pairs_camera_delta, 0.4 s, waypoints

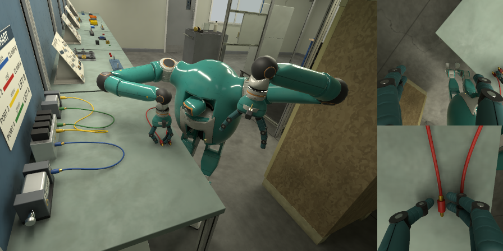R -136 72 1006, -12 84 53, 93 -9 35, 24, tips 0 -21 145, 12 20 147, -12 20 147. L 187 35 713, -12 84 53, -89 -33 31, 126, tips 0 75 145, 12 -74 147, -12 -74 147. Base. Camera 629, 12 -84 -53

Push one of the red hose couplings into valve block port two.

R: position x=-1 y=+1 z=+0 rotation rx=-0.1 ry=+0.0 rz=+0.1 grip=-15 thumb thumb_x=+0 thumb_y=+8 thumb_z=+0 index index_x=+0 index_y=-8 index_z=+0 middle middle_x=+0 middle_y=-8 middle_z=+0 | L: position x=+0 y=+0 z=+0 | base forward=+0 left=+0 turn_left=+0.0
